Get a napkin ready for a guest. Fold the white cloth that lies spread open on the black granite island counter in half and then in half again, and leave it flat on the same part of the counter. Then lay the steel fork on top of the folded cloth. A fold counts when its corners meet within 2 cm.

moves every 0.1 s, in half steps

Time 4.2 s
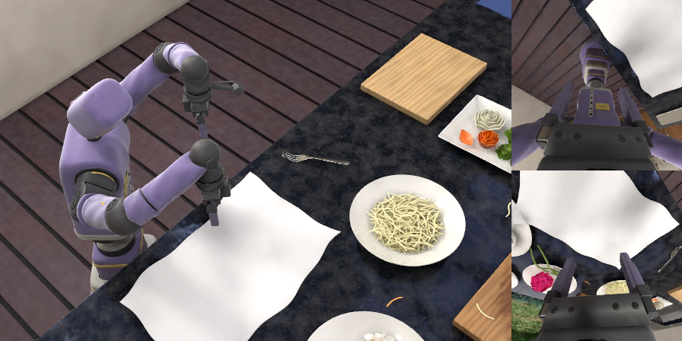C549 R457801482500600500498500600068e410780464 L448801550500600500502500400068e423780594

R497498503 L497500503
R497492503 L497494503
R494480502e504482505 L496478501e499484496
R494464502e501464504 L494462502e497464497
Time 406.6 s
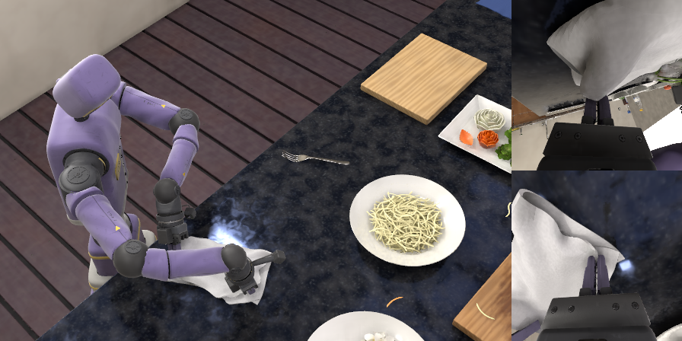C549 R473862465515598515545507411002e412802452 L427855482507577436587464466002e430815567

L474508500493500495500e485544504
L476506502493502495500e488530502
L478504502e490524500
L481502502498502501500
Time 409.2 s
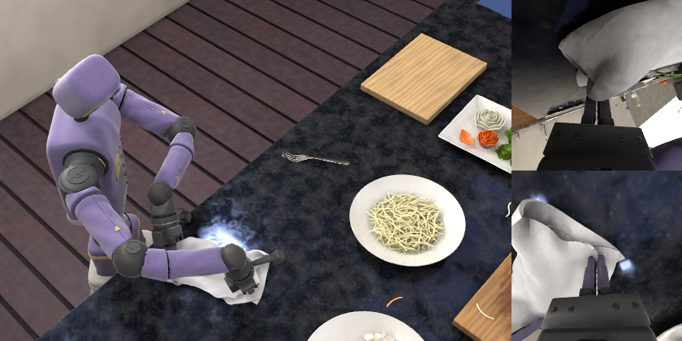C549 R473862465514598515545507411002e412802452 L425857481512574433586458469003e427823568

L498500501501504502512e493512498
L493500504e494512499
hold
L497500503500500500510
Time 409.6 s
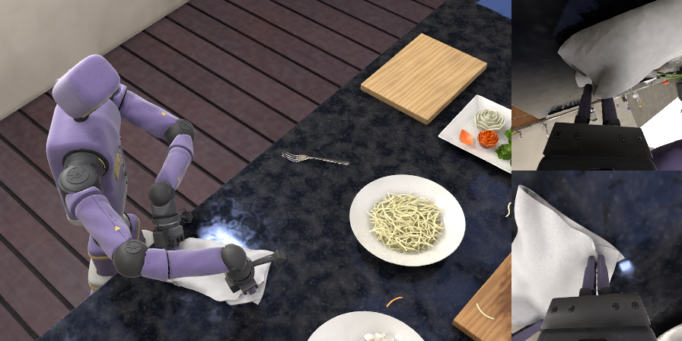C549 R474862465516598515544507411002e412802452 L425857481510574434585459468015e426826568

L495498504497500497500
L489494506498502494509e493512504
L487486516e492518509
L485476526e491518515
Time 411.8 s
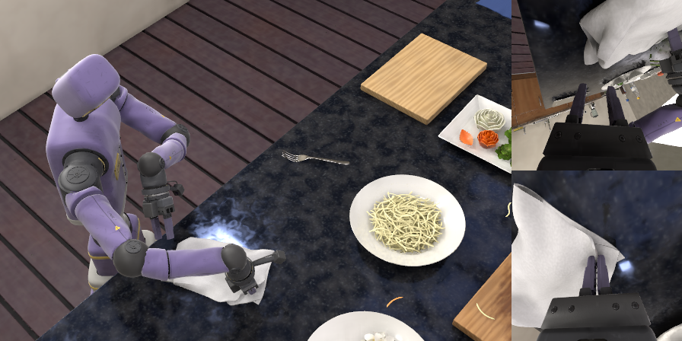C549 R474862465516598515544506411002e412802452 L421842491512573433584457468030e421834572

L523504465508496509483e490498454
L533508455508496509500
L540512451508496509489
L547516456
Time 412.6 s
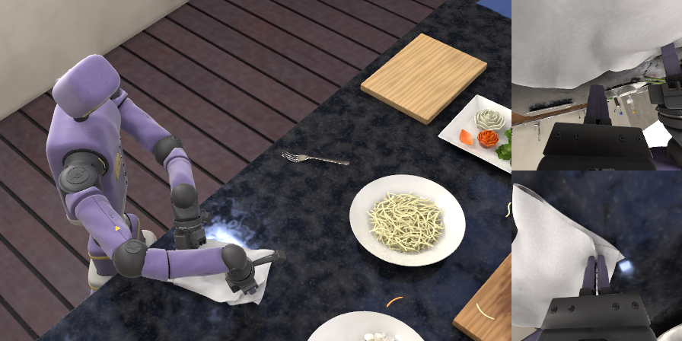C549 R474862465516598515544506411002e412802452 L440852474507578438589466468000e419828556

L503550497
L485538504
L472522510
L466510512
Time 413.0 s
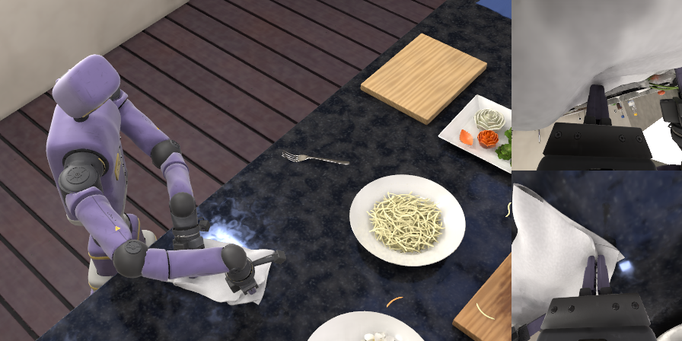C549 R474862465516598515544507411002e412802452 L437860474508578437588465469000e416833557

L466502512
L466498512e499506508
L466498512e499506508
L466500512e498508507
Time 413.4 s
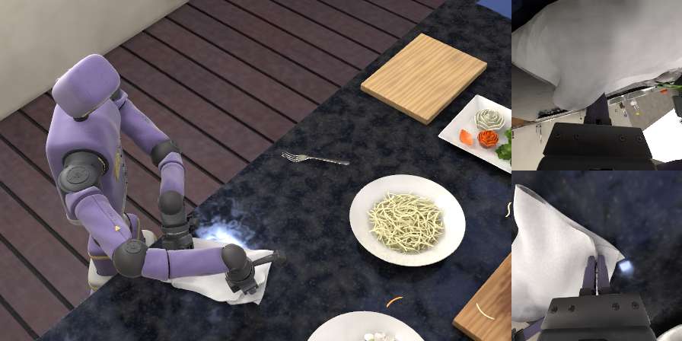C549 R474862465516598515544506411002e412801452 L430860477508578437588465469000e415836560

L466500512e495510507
L468498511
L471498511501500502500
L475500508
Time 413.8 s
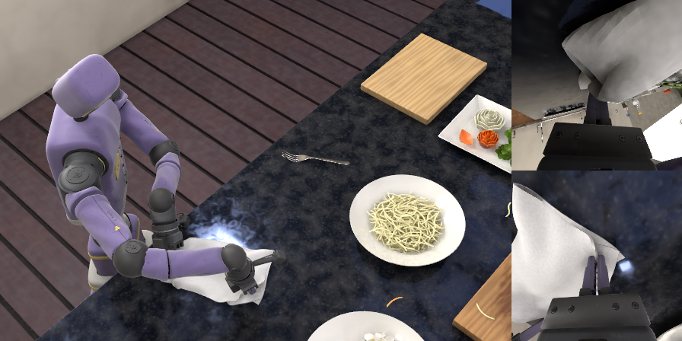C549 R474862465516598515544506411002e412802452 L423860479508578438589466469000e414838562

L479500507
L487498506
hold
hold
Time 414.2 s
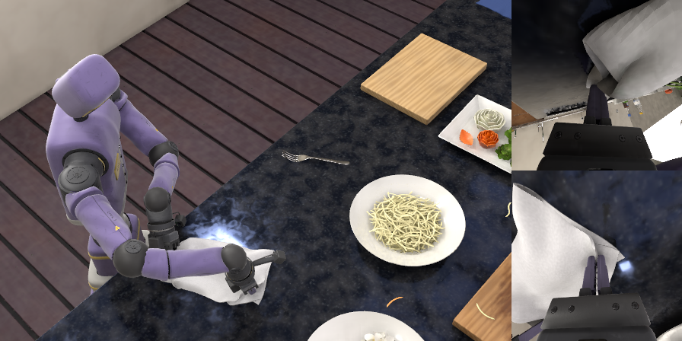C549 R474862465516598515544506411002e412802452 L421860479508578438589466468000e413839562

R499500498495500497514
R501500494486500493522
R502500490482500491500
R502496490482500491517
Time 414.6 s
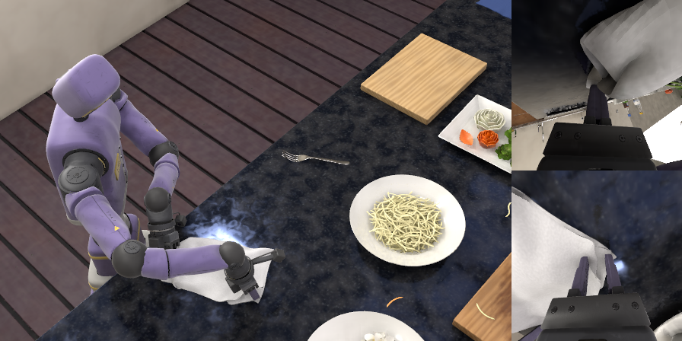C549 R475862463521598505544495411031e411801452 L421860479508578438589466468000e413839562

R502496490485500491500
R504496492488500495511
R502496490492500496500
R501494492495500497500
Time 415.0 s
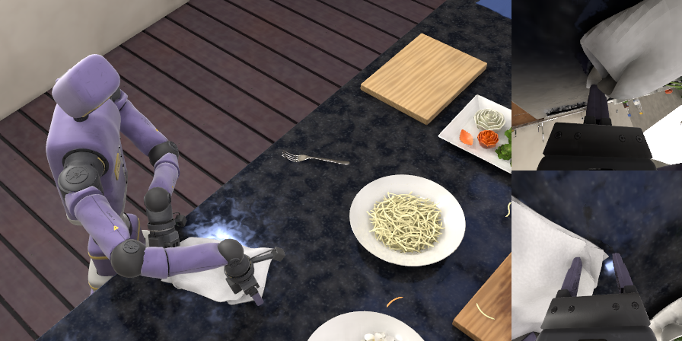C549 R476861461524597498544487411047e411800452 L421860479508578438589466468000e413839562

R501480494
R499466498499500498503
R491458502504500502500
R488456505507500505500
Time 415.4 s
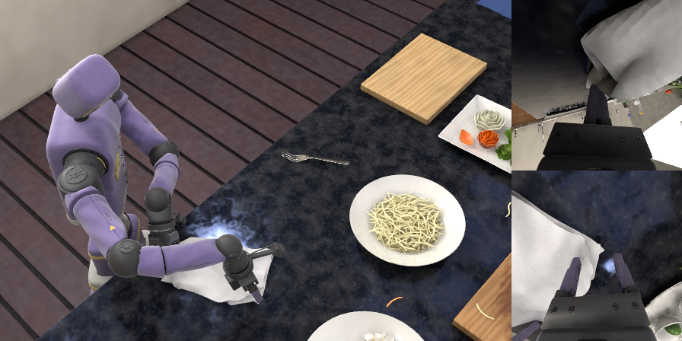C549 R476854460524597499544488411050e410798451 L421860479508578438589466468000e413839562

R485462507511500507500
R485472510512500505500
R488484507508500504500
hold
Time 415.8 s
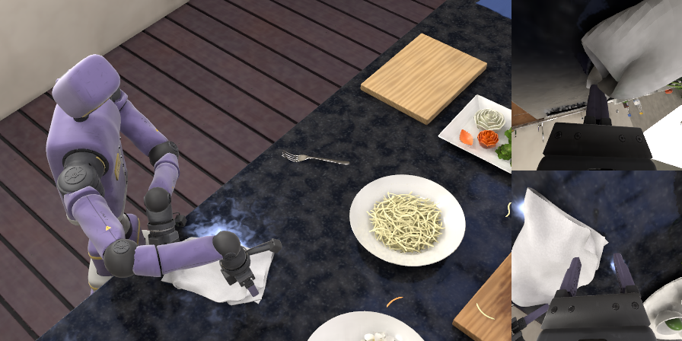C549 R474849461521598506544496410050e408797450 L421860479508578438589466468000e413839562

hold
R497498503
R497498505500500500481
R490502519505496503500
R482508535511490507460
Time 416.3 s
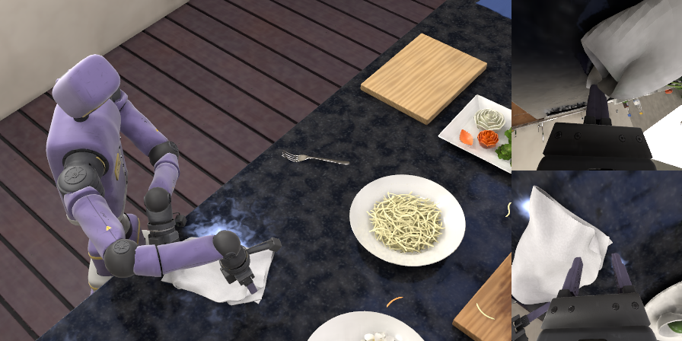C549 R473850463518598509547500411037e408797450 L421860479508578438589466468000e413839562

R480516542514490507464
R479524541509494505470
R483532532505496503500
R489536522
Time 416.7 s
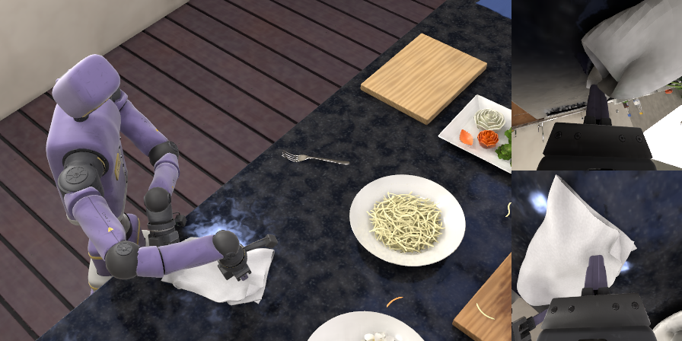C549 R470856471514598516551507414000e409799450 L421860479508578438589466468000e413839562

R493532511
R498526501
R504514492
R509502485
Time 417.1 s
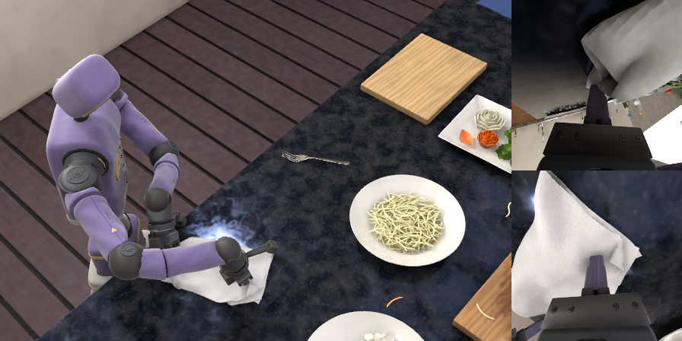C549 R470861470514598516551507414000e410801451 L421860479508578438589466468000e413839562

R512494483
R512492483
R513490481
R513490479
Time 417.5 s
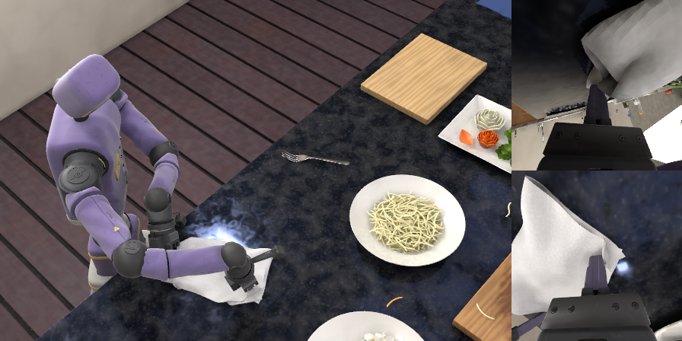C549 R474860465514598517551507414000e412801452 L421860479508578438589466468000e413839562

R513492479
R512496480
R512504483
R510506487
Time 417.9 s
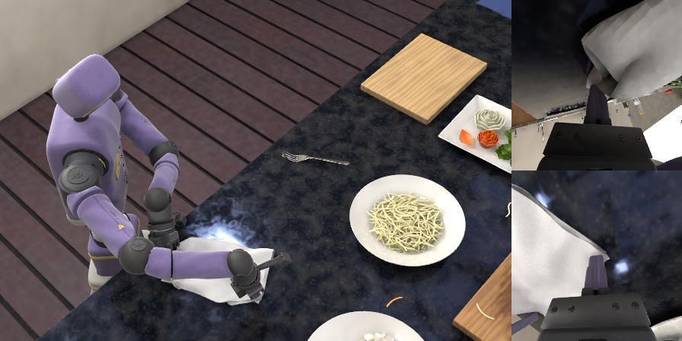C549 R477860460514598517551507414000e415802455 L421860479508578438589466468000e413839562

R502488490
R496468495499500498522
R490458500496500498500
R484456503493500495533
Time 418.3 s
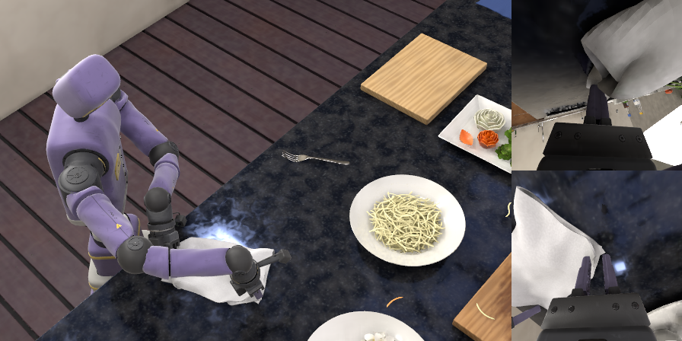C549 R477854459515598515551505414025e414800454 L421860479508578438589466468000e413839562

R481464502492500494500
R483474504492500496500
R488484505
hold
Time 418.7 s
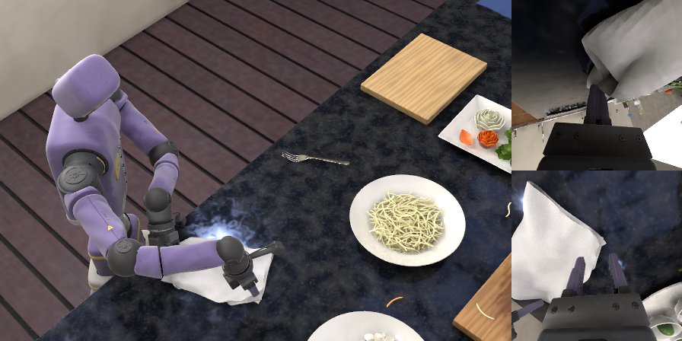C549 R475849459518598510551500414036e410798451 L421860479508578438589466468000e413839562

hold
hold
R486498499498522504505 L497496503
R478498495498546510506 L497492503
R471498493499560511500 L495488504
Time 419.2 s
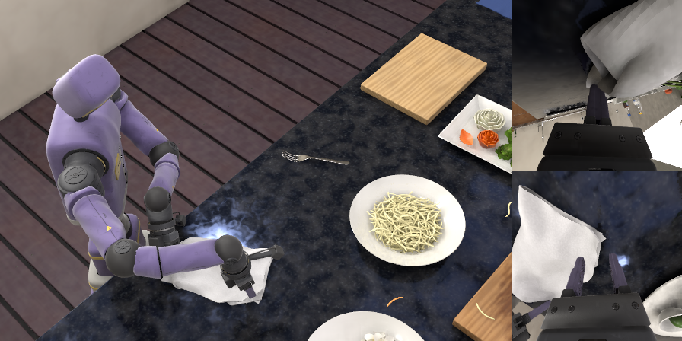C549 R472849458516599507535501406042e409797450 L421859479508578438589466468000e413839562

R465498492499568514504e495490497 L495486504
R462498492500570516500 L495484504
R462498495500570516503 L495484504
R461498496500570513500 L495486504
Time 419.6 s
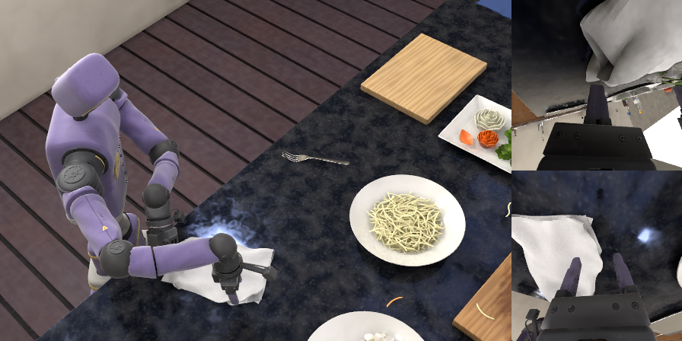C549 R465849456506600501482502402049e406796449 L421856480508578438589466468000e413838562

R459496498500572513503 L495484504
R457498499502572512500 L494482505
R457500502503570510500 L492482506
R456502503508570509500 L489482509
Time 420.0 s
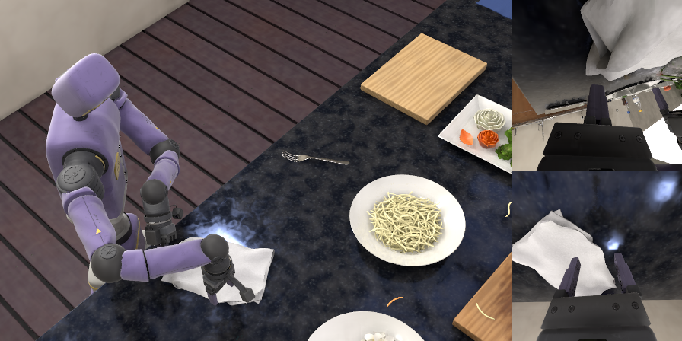C549 R456849456498600501433500426052e401796446 L420853480508578438589466468000e414837562

R455504506510570510505 L486482511
R455508506515570509500 L482482512
R455510506518568506500 L480482514
R458510506518564506500 L480482514
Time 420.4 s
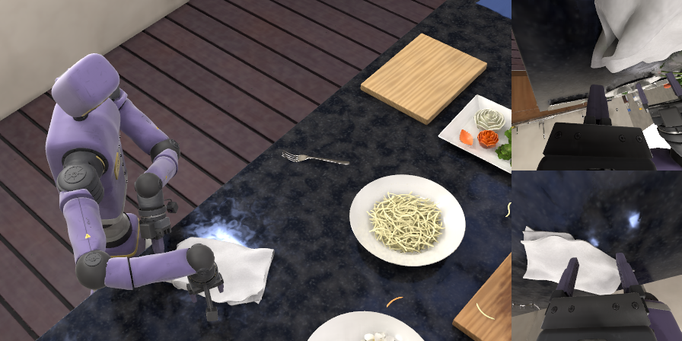C549 R447851456497599514404501471057e393797443 L417849483508578438589466468000e414837562

R464508507517556504503 L482484512
R470506504514546501500 L485488513
R475506505510536502500 L488490510
R485502504506520501500 L492494506
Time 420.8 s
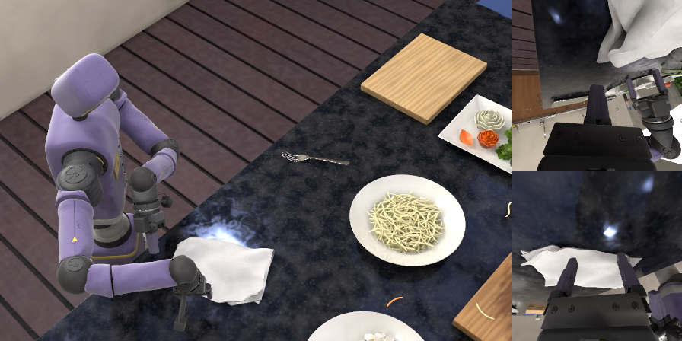C549 R440853457502597525400500508060e384798441 L414846485508578438589466469000e414838563

hold
L497498503
hold
R497498503500500500460
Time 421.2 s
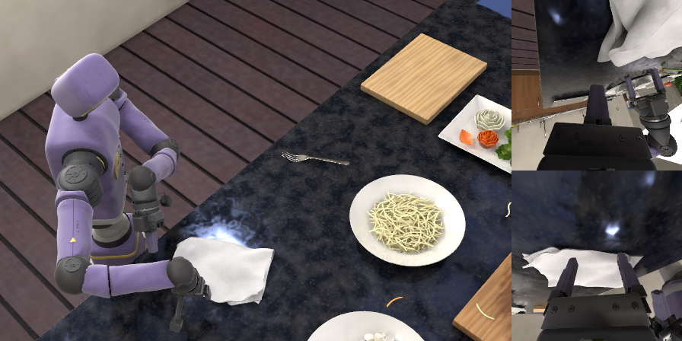C549 R440853457503597526400500510060e383798441 L413846485508578438589466468000e414838563

R494500505503502500500
R491504505506504501460
R491506505507504499460
R491504505506504498470
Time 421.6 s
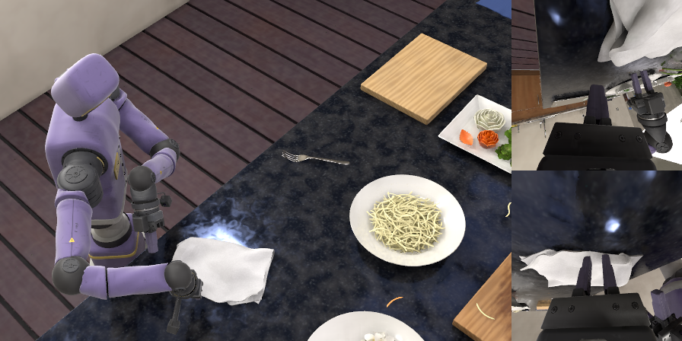C549 R439855458504595530401500513009e382798441 L413846485508578438589466468000e414838563

hold
hold
hold
R518490503494500499500 L503498497
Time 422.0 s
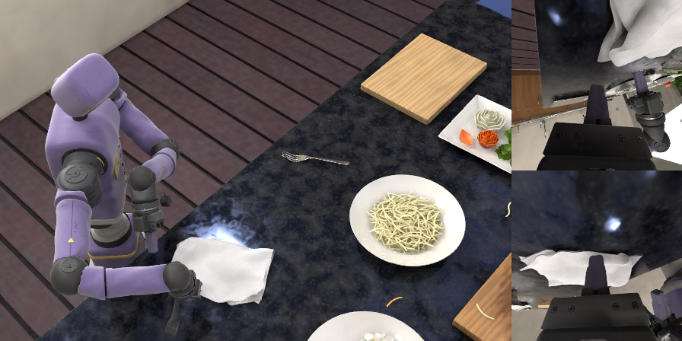C549 R439854458504595530401500514000e381798441 L413846485508578438589466468000e414838563

R539480504489500496500 L508498494499500498500
R555478507486500493500 L512498490497502500500
R563482507482500491500 L516498484496502498500
R567486509480500491500 L520498481496502498500
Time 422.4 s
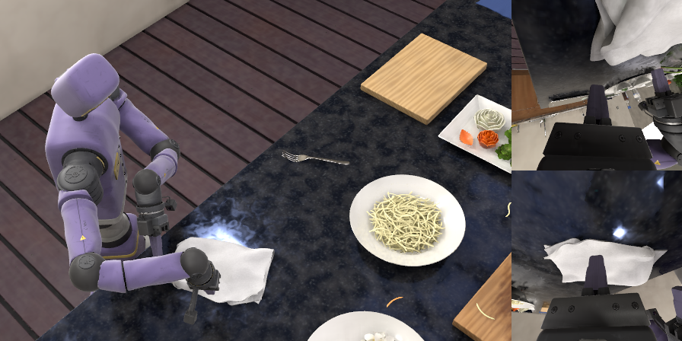C549 R452851459509598518401506513000e391798442 L417846481508577436588465468000e414836561

R567492512480502491500 L522498479494502499500
R568498516481502490500 L523500478493502498500
R567506518480502488500 L525502474492502496500
R562514519481504490500 L530504470491504495500
